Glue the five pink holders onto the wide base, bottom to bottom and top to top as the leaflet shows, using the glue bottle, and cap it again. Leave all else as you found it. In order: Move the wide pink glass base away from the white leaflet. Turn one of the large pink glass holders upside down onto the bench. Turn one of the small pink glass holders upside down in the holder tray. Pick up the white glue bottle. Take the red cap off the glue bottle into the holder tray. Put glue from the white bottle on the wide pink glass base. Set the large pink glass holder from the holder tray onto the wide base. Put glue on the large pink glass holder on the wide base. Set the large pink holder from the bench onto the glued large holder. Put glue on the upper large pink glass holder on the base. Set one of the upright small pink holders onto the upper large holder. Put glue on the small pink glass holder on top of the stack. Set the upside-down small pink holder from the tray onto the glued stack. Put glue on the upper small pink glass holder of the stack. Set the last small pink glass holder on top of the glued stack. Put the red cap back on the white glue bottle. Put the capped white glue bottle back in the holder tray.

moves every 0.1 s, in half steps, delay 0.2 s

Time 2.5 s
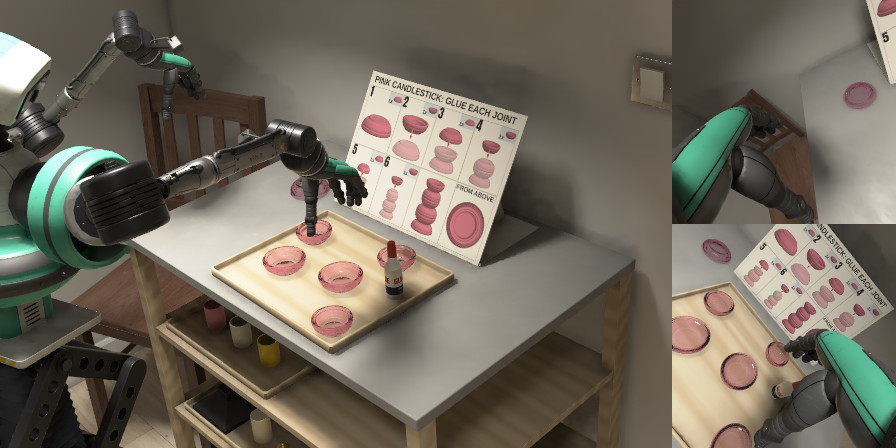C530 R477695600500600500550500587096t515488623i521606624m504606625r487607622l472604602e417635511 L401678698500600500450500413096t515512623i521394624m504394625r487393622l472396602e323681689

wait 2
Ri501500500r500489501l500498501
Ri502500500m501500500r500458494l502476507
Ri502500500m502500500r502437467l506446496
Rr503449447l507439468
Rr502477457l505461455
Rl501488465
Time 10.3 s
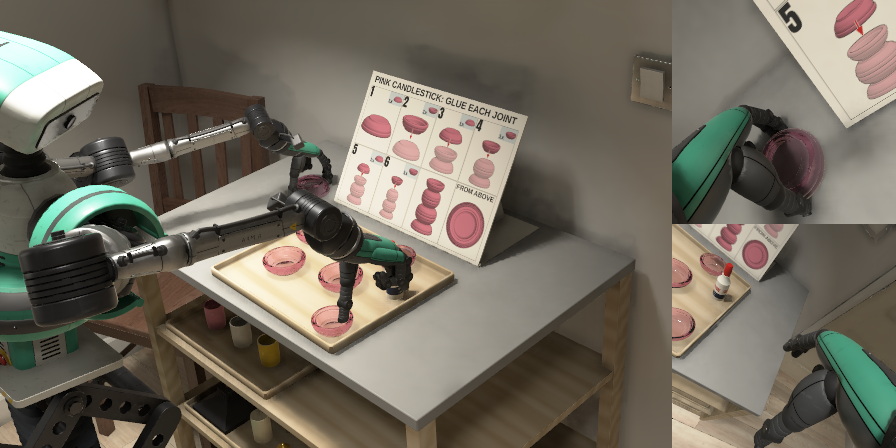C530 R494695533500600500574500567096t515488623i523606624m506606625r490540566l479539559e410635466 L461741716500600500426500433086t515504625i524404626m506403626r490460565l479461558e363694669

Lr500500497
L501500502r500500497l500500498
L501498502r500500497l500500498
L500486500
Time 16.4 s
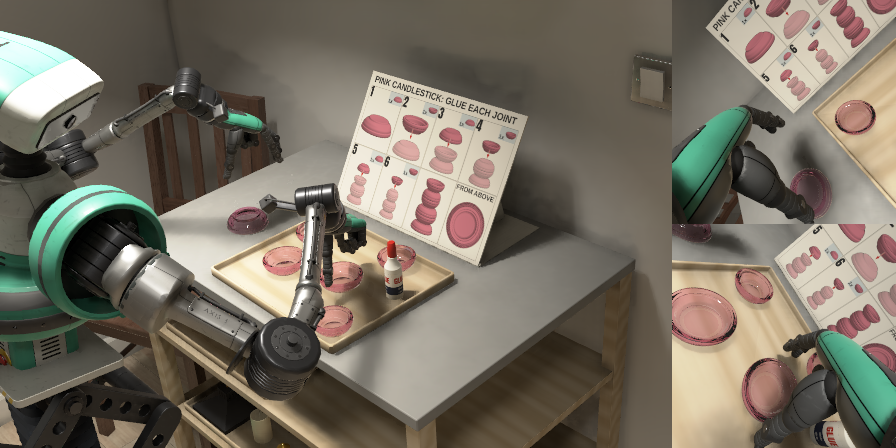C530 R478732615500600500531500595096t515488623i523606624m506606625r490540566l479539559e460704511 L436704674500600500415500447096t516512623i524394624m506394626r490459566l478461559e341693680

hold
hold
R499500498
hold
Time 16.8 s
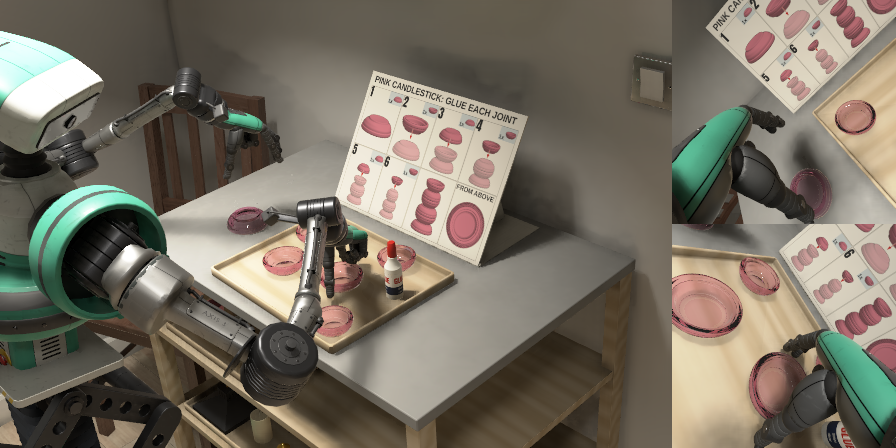C530 R478737615500600500531500595096t515488623i523606624m506606625r490540566l479539559e458705510 L436704674500600500415500447096t516512623i524394624m506394626r490459566l478461559e341693680

Rt500503501i500494501m500497500 L500496500497500499500
R500500500t500508501i500489501m500492500 L504484503487496498500
Rt500512501i501486501m500488500 L509468509476490495500
R500502500t500512500i501488500m500488500 L517450514461484492500
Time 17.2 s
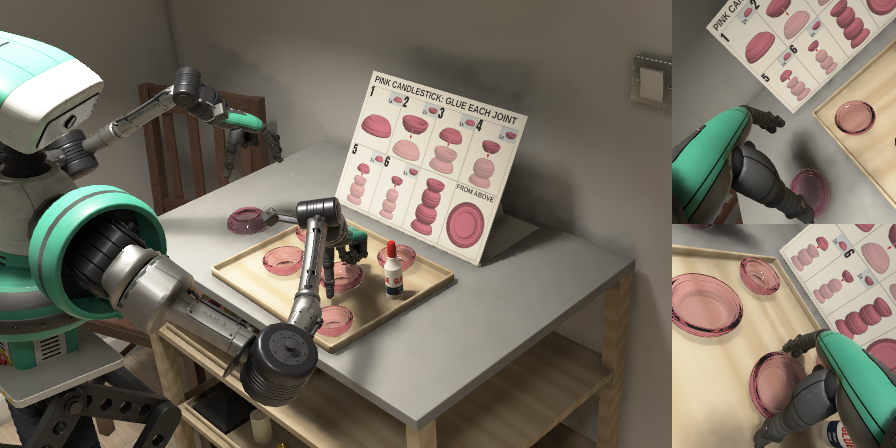C530 R478737615500600500531500595096t515489623i523602625m506604625r490540566l479539559e458705510 L436703674500600499415500447096t516512623i524394624m506394626r490459566l478461559e341693680

Rt500508500i501500500m500494500 L522442520447480491500
R500500500t500505501i499499500m501500500r500500499 L523452521440478490500
Rt500511502i499494501m500498500r500500497l501500498 L524470523437476490500
Rt500516502i499490501m500494500 L525484525437476490500
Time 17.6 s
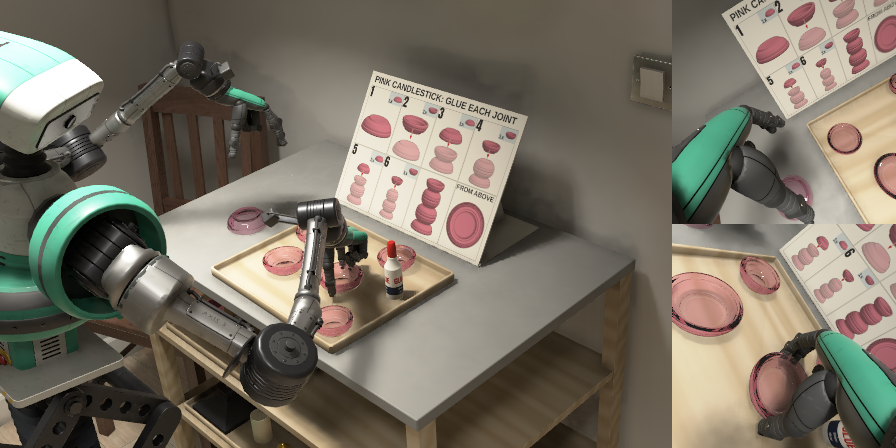C530 R478737615500600500531500595080t515499624i524594625m506594625r490540566l479539559e458705510 L440693676507595469422486439096t516512623i524394624m506394626r490459566l478461559e346692679

Rr500500497l501501497 L524494523439476489500
Rt501518500i499489500m500492499r500500497 L525500520439476489500
Rr500500497l501500497 L524504519439476489500
R500498500r500500497l500500498 L526510518437476490500e502528487
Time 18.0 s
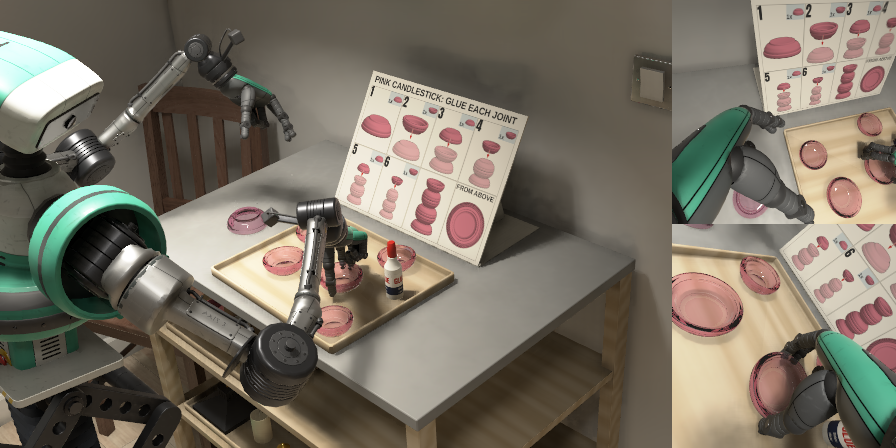C530 R478737615500600500531500595078t515500625i524593625m506593625r490540563l479539556e458705510 L447689679524566429432460439096t516512623i524394624m506394626r490459566l478461559e350695676

R500494500m500493500r500500497l500500498 L526512518437474490500e501532486
R498482501 L526518518439474489500
R498466505503500501500r500501497l500501498 L525526516439476489500
R498452529511502512500 L524540514439476489500
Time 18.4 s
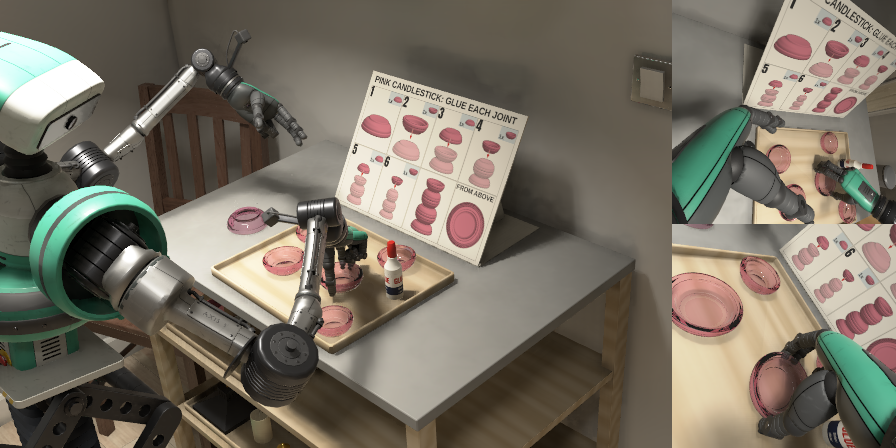C530 R478737615500600500531500595078t515500624i524592625m506593625r490540560l479540554e458706510 L452690682540533414437441449096t516512623i524394624m506394626r490459566l478461559e351699674

R498444554522506527500 L523554512439476489500
R498444579533510539500r500501499l500501499 L525580511440476490500
R500452594540512546500 L525596507444478490500
R500458601545512551500 L518586504458484494500
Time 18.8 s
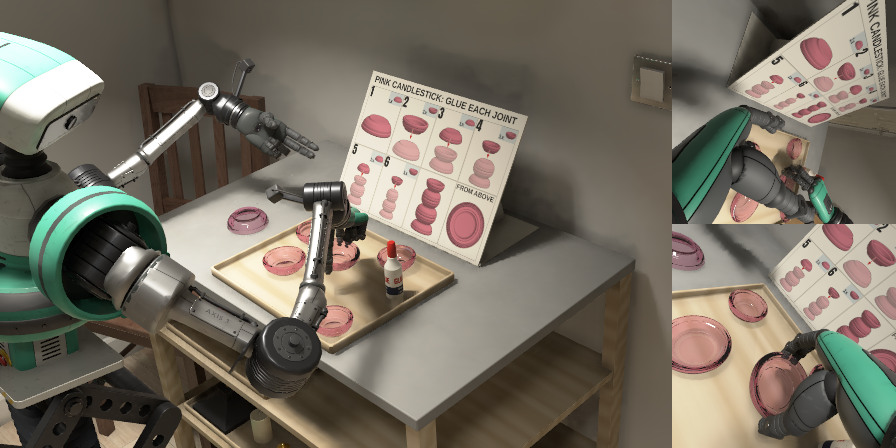C530 R477726626484598514535492593078t515500624i524592625m506593625r490541557l479541552e460707518 L459700685557486419439426471096t516512623i524394624m506394626r490459566l478461559e352712665

R498460602545512551500r499501499l500501499 L510560501472488495500
R496460599545514551500 L504528500
R494460595546514552500
R492462596546514552500 L500498500500500500500
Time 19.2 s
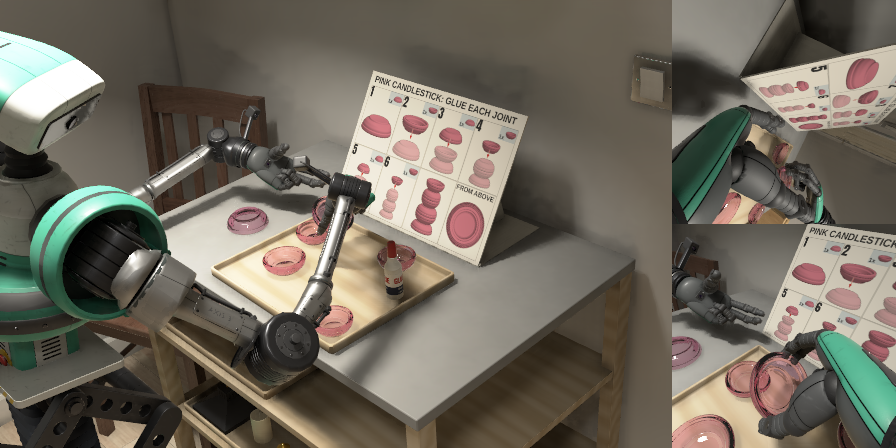C530 R476718646457580541546481587078t515500624i523592625m506593625r490542556l478542551e457713529 L462712686563466430439423482096t516512623i524394624m506394626r490459566l478461559e353718659

R493466598541514548500
R493472582533512539500
R496478558524508526500
R498488529512504514500
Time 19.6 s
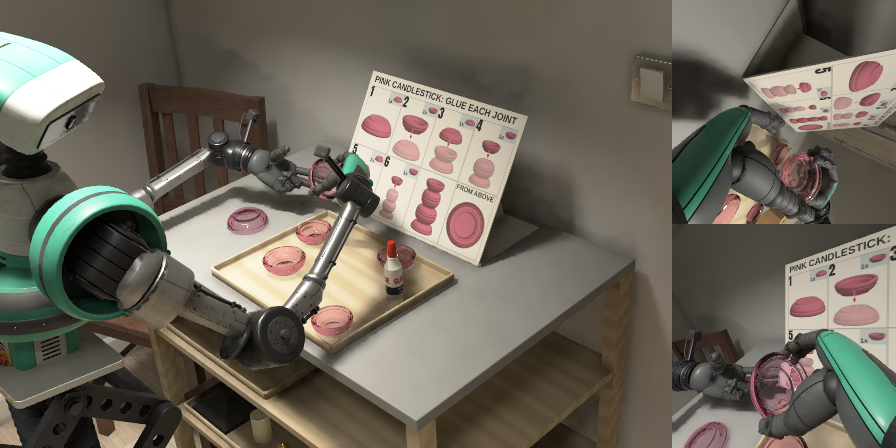C530 R474708668438542566562476574077t515500624i523592625m506593625r490542556l478542551e448720548 L462713686563466430439423482096t516512623i524394624m506394626r490459566l478461559e353718658

R499496510505502504500
hold
hold
Rt503517501r500501500 L506496490
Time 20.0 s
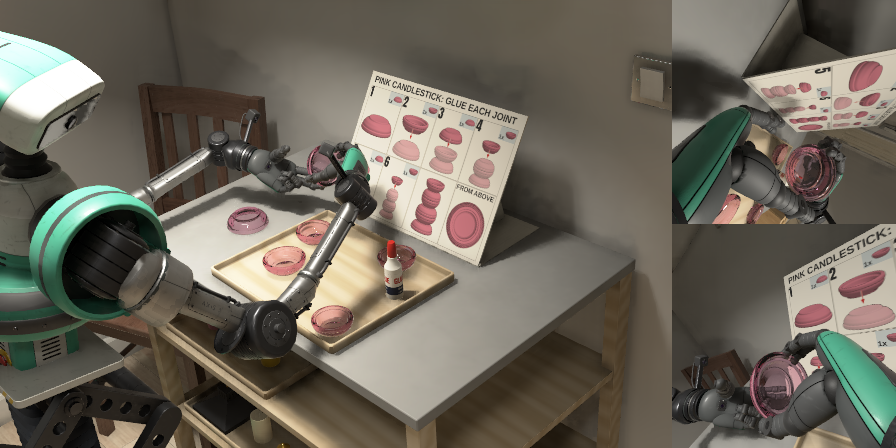C530 R473707672436534569565476572077t515500624i523592625m506593625r490542556l478542551e446720552 L462713686563466430439423482096t516512623i524394624m506394626r490459566l478461559e353718658

L513492479
L527488462e498502497
L536484454500498500500e499500498
L536482457e507498496
